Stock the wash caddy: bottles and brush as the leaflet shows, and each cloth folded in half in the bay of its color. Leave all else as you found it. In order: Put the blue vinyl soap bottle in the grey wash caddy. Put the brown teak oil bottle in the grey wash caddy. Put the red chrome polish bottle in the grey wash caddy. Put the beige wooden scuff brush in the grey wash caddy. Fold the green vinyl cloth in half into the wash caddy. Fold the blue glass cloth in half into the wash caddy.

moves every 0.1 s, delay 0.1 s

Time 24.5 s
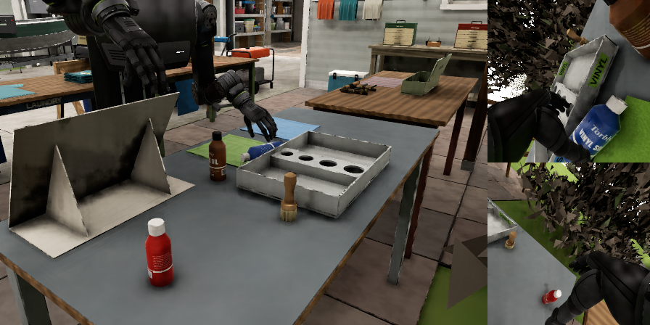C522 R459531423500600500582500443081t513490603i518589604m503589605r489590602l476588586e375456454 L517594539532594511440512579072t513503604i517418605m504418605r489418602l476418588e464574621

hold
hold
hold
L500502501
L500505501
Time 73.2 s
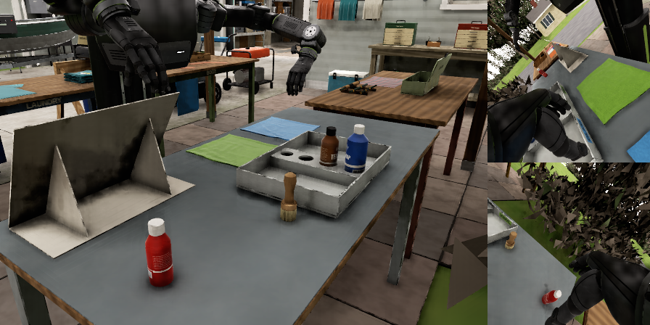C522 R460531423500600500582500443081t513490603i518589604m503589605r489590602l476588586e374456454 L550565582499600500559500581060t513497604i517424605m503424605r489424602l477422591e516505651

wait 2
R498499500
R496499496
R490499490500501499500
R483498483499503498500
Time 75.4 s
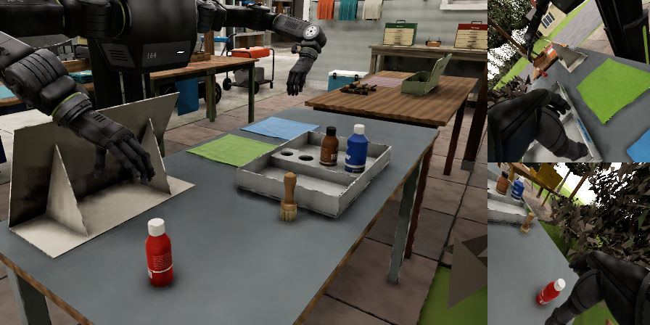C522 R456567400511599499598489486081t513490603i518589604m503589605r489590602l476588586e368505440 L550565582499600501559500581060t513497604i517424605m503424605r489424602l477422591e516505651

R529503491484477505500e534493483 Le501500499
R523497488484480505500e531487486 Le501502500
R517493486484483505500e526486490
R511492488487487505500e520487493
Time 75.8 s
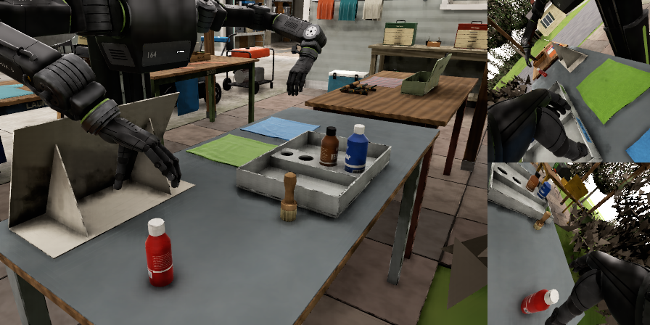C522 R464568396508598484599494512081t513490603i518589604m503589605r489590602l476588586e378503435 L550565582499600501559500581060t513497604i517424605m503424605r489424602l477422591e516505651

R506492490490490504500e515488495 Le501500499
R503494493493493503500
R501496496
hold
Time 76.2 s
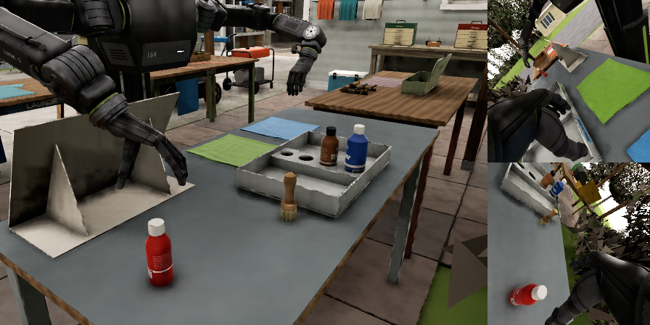C522 R466566393506597476598499522081t513490603i518589604m503589605r489590602l476588586e382500434 L550565582499600501559500581060t513497604i517424605m503424605r489424602l477422591e516504651

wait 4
R499499501
hold
hold
R499501501
R499504501
R499510500
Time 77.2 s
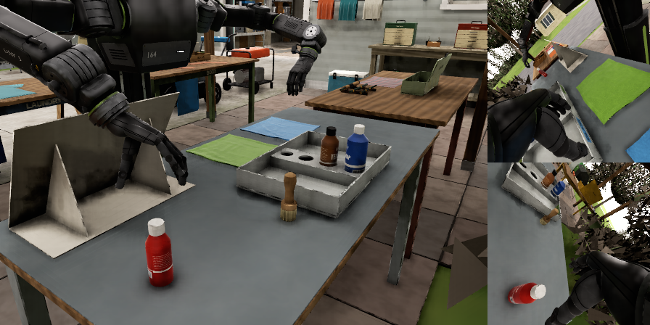C522 R466566393506597475598500522081t513490603i518589604m503589605r489590602l476588586e382499434 L550565582499600501559500581060t513497604i517424605m503424605r489424602l477422591e516505651

R499515500r500498500l500499501e503508498
R499521499t500506502i500497501m500498500
R498524500500500499500t500502501i500498501
R499527500t500506501i500497501m500498500r500499500l500499501
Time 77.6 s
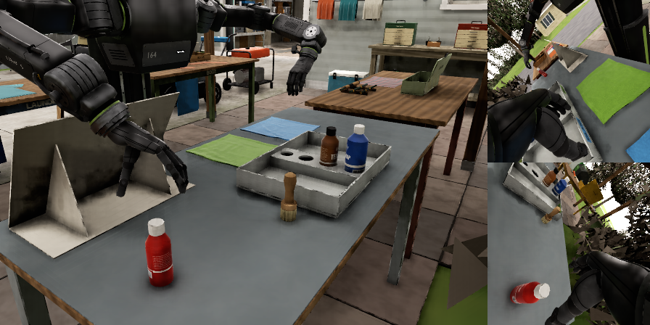C522 R466571393506597475598500522081t513492604i518588605m503588605r490588602l476587586e383502433 L550565582499600501559500581060t513497604i517424605m503424605r489424602l477422591e516505651

R499529501t500514503i500492502m500495501r500497500l500498501
R499530501t500499500i500499500m500499500
R499529500t500507501i500497500m500497500r500496500l500498501
R499528500t500495498i500505498m500499499r500498500
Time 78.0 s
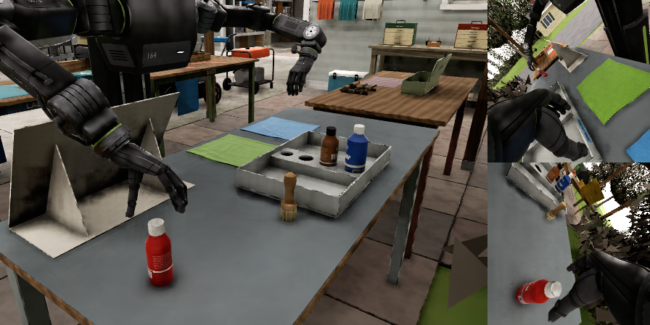C522 R466580393507597475598499522070t513500606i518580607m503585606r490585602l477584588e386504432 L550565582499600501559500581060t513497604i517424605m503424605r489424602l477422591e516505651

R499526500t500500499i500503499m500496500r500496500l500498501
R499526501i500504498m500496500
R499526501t500501499i500500498m500495500r500495500l500497501
R500524502t500503500i500500499m500499500r500498500l500499500
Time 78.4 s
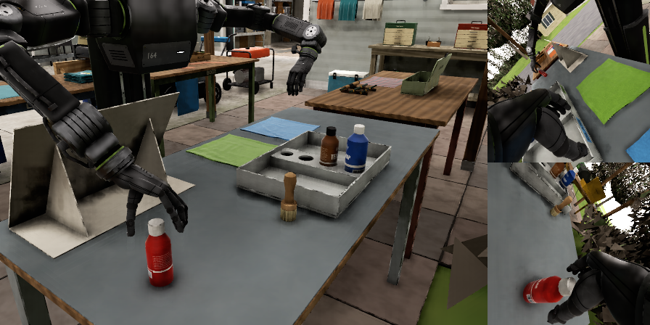C522 R466589392507597475598499522070t513498605i517579607m503582605r490581602l477581589e389508432 L550565582499600501559500581060t513497604i517424605m503424605r489424602l477422591e516505651

R499520501t500515501i500498500m500496500r500498500l500499500
R499514501t500501500i500502499m500498500r500498500
R499508501t500499499i500499499m500498500
Rt500495499m500499500l499502499
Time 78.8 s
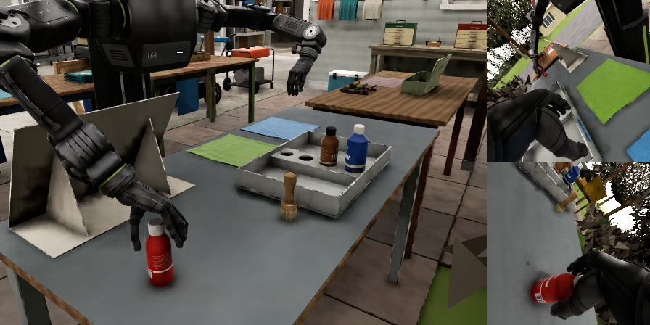C522 R466597393507597475598499522061t513505605i517579606m503578605r490578602l478576591e391513432 L550565582499600501559500581060t513497604i517424605m503424605r489424602l477422591e516505651

R499501501t500502500i500499500m500498500
Rt500499500i500498500m500499500
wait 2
Rt500504500i500496500m500496500r500496500l500499500
Rt500506500i500497500m500498500
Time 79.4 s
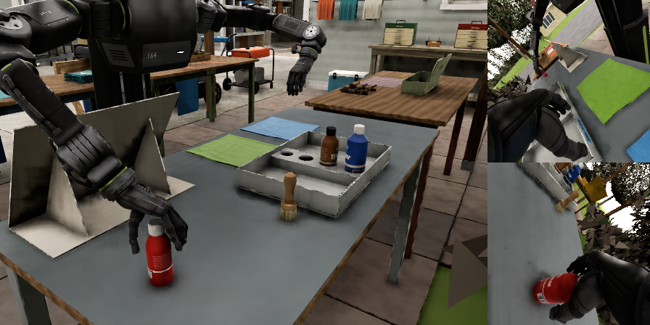C522 R466597393507597475598499522061t512502605i517576605m503576605r490577602l477575592e391513432 L550565582499600501559500581060t513497604i517424605m503424605r489424602l477422591e516505651

Rt501520499i500490500m500495500
Rt500502500i500498500m500499500
Rt501512498i500492499m500494499r500495500l499498499
Rt500496500i500499500m500496500l500496500
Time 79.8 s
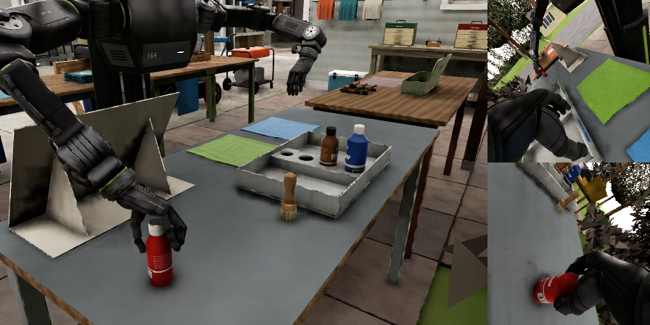C522 R466597393507597475598499522045t513513605i517569605m504572605r490573602l478572593e391513432 L550565582499600501559500581060t513497604i517424605m503424605r489424602l477422591e516505651

Rt500501500i500495500m500495500r500496500l499499499
Rt499498500i501500500m500496500r500495500l499498499
Rt500506500i500497500m500499500r500494500l499496499
Rt501523495i500489498m500496499l500496500
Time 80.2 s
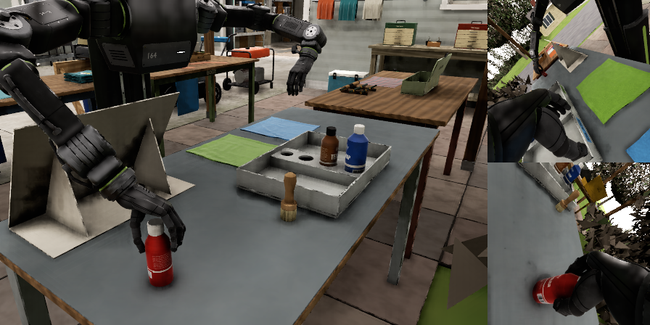C522 R466597393507597475598499522041t513513604i518567605m504567605r490566602l477568592e391513432 L550565582499600501559500581060t513497604i517424605m503424605r489424602l477422591e516505651

Rt503536487i499481496m500491498
Rt503533488
Rt503528491i499482497m500489498r500497500l500497500
Rt502522494i500485498m500491499
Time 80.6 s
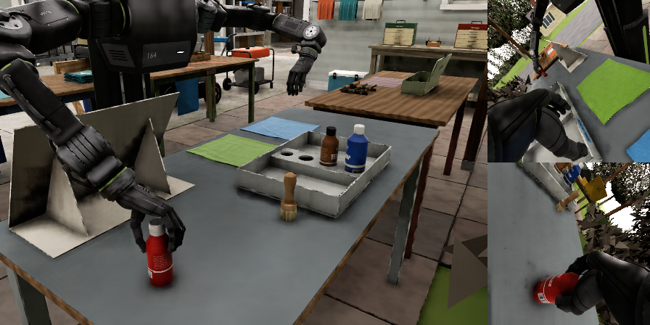C522 R466597393507597475598499522036t513518604i517567605m503567605r490563602l477564592e391513432 L550565582499600501559500581060t513497604i517424605m503424605r489424602l477422591e516505651

Rt502523493i500483497m501490498r500496499
Rt504536485i499476494m501486496r500495499
Rt504539482i499474493m501485496r500495499
Rt504541480i499473492m500483495l500498500
hold
Rr501496499
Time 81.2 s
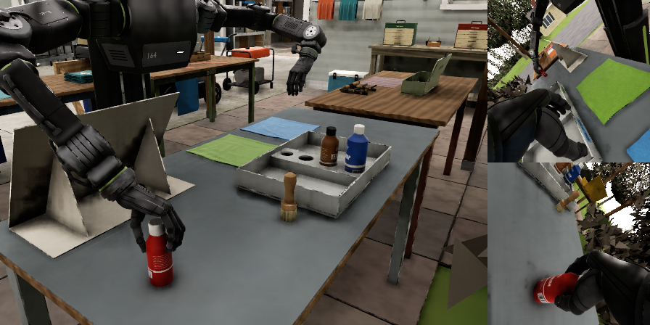C522 R466597393507597475598499522036t514518604i518566605m503567605r489560602l477561592e391513432 L550565582499600501559500581060t513497604i517424605m503424605r489424602l477422591e516505651

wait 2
R499498500
R499496500
R499492500
R499489501
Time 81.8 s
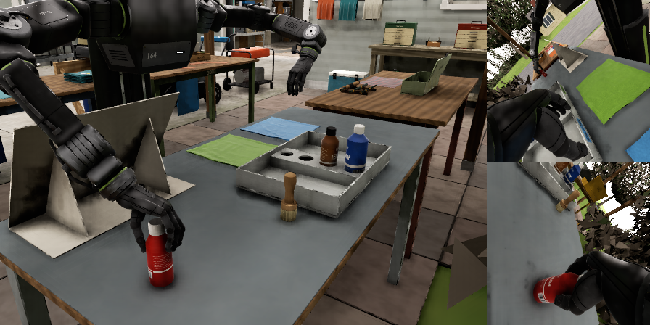C522 R466597393507597475598499522036t514518604i518566605m503566605r489560602l477560592e391512432 L550565582499600501559500581060t513497604i517424605m503424605r489424602l477422591e516505651

R500487502
R500487502
R500489501
R499492500
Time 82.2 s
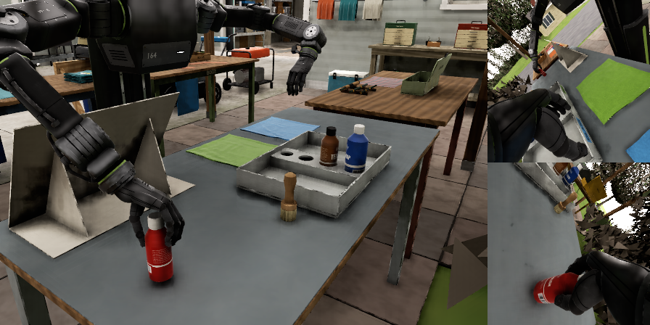C522 R466593393507597475598499522036t514518604i518566605m503566605r489560602l477560592e390510432 L550565582499600501559500581060t513497604i517424605m503424605r489424602l477422591e516505651

R499495500
hold
hold
Rt502541481i499472492
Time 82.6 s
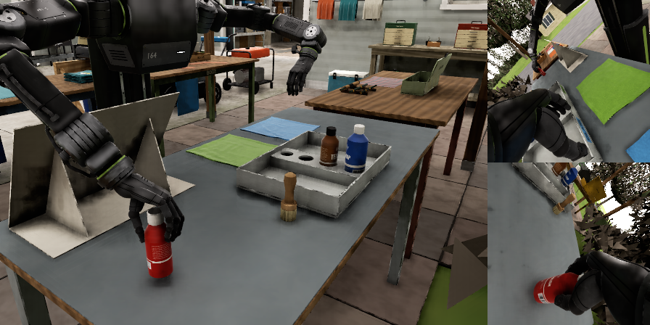C522 R466592393507597475598499522036t514518604i518566605m503566605r489560602l477560592e389510432 L550565582499600501559500581060t513497604i517424605m503424605r489424602l477422591e516505651

hold
hold
R500495503e502495499
R501490505
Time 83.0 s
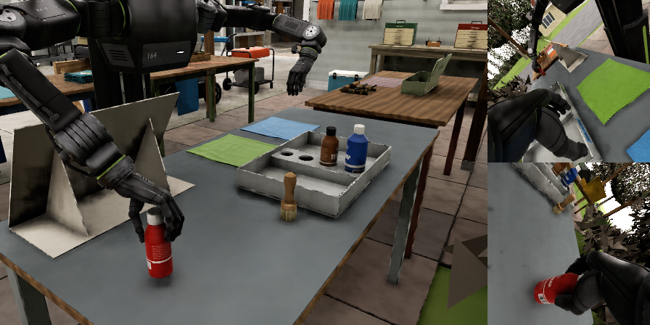C522 R466592393507597475598499522036t513518604i517566605m503566605r489560602l477560592e389510432 L550565582499600501559500581060t513497604i517424605m503424605r489424602l477422591e516505651

R503480509500499500500
R505472512500498500500
R508467517500497500500
R509467520500497500500
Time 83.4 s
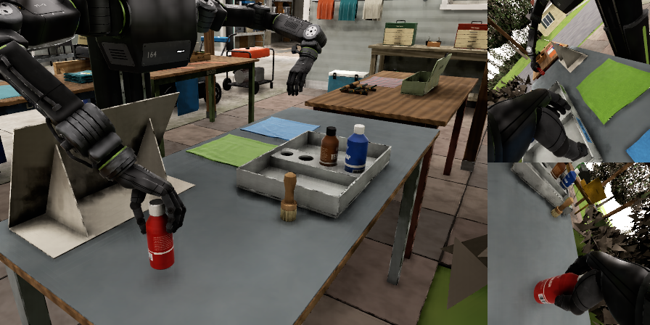C522 R467586395507597475597499523036t513518604i517566605m503566605r489560602l477560592e387505432 L550565582499600501559500581060t513497604i517424605m503424605r489424602l477422591e516504651

R510474524500496500500
R510482526500495500500
R512488528500494500500
R514490530500494500500
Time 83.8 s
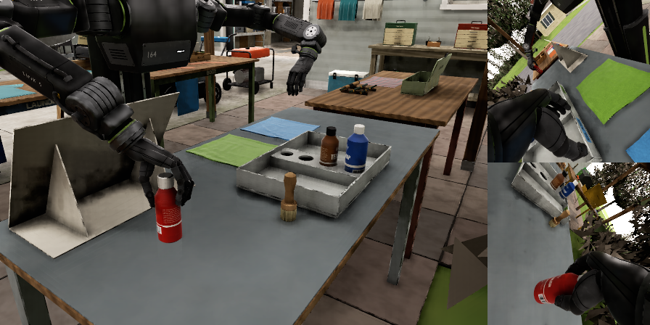C522 R470578402508597475596499527036t513518604i517566605m503566605r489560602l477560592e385503433 L550565582499600501559500581060t513497604i517424605m503424605r489424602l477422591e516504651

R516491533500493500500
R517492535500493500500
R519492538500492499500
R520493540500492499500
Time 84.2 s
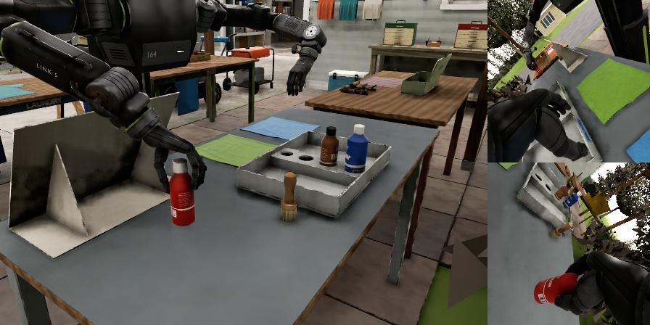C522 R475576412509597475594500534036t513518604i517565605m503566605r489560602l477560592e386502432 L550565582499600501559500581060t513497604i517424605m503424605r489424602l477422591e516504651

R521493542501492500500
R522494542501492500500
R524494542501491500500
R525494541500491500500e526492496
